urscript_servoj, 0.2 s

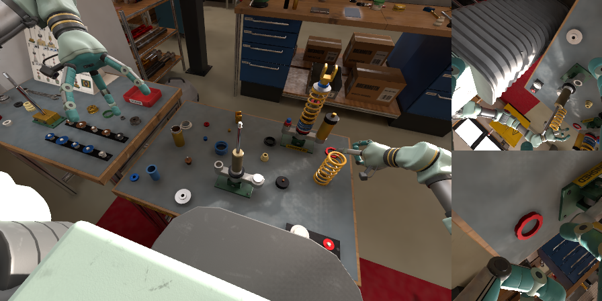R joints 47 39 -43 69 -123 63 133, 673 -278 790, 52 43 -74, 57 48 67, 70, tips 0 28 103, 43 25 147, -44 25 147. L joints 108 75 -91 92 -100 148 29, 334 379 1105, -37 -56 -74, 40 62 -68, 142, tips 0 82 147, 71 -41 147, -71 -41 147. Torso joints 334. Base. Head 19 51. Camera 97 26 1366, 59 21 -78, 33 -94 0
servoj([0.8176, 0.6803, -0.7482, 1.2047, -2.1479, 1.0953, 2.3140]) # right
rq_move(130) # right
set_thumb([0.000, 0.028, 0.103]) # right
set_index([0.043, 0.025, 0.147]) # right
set_middle([-0.044, 0.025, 0.147]) # right
servoj([1.8931, 1.3148, -1.5910, 1.6065, -1.7488, 2.5863, 0.5138]) # left
rq_move(0) # left
set_thumb([0.000, 0.082, 0.147]) # left
set_index([0.071, -0.041, 0.147]) # left
set_middle([-0.071, -0.041, 0.147]) # left
set_torso([0.334])
set_base([0.000, 0.000, 0.0000])
set_head([0.3397, 0.8893])

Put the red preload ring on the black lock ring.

servoj([0.8322, 0.5818, -0.7522, 1.0453, -2.1281, 1.0433, 2.2397]) # right
rq_move(129) # right
set_thumb([0.000, 0.029, 0.102]) # right
set_middle([-0.044, 0.026, 0.147]) # right
servoj([1.8929, 1.3142, -1.5915, 1.6054, -1.7492, 2.5865, 0.5129]) # left
set_head([0.3371, 0.8894])
